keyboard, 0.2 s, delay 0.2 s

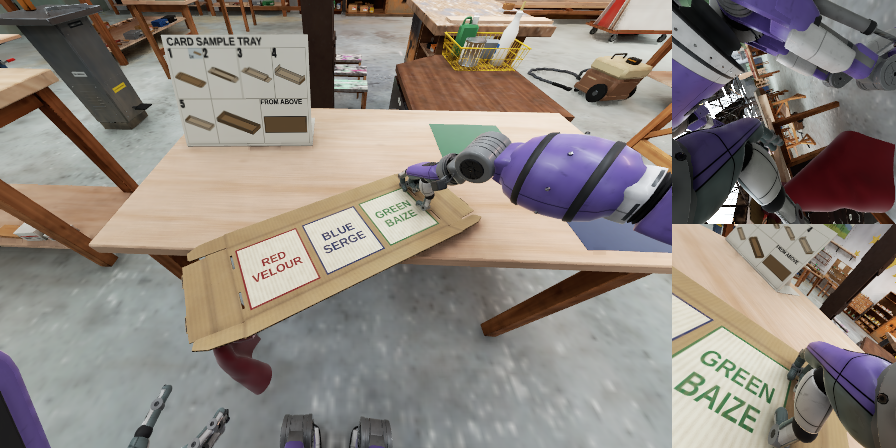R 203 434 428, 0 100 0, -42 0 91, 27, tips 16 18 106, 17 76 107, 6 44 73, -10 41 65. L -242 488 -8, 30 35 89, -95 2 32, 96, tips 15 12 123, 21 -106 124, 4 -106 125, -12 -107 122. Base. Camera 1273, 0 78 62, 100 0 0

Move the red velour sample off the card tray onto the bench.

L> d2 f2 w6
